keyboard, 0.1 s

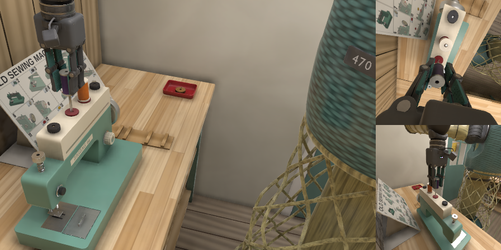R -233 362 646, 0 100 0, 98 0 -21, 26. Base. Camera 694, 5 58 81, 100 -9 0

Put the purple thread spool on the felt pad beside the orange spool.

> d1 f4 x6
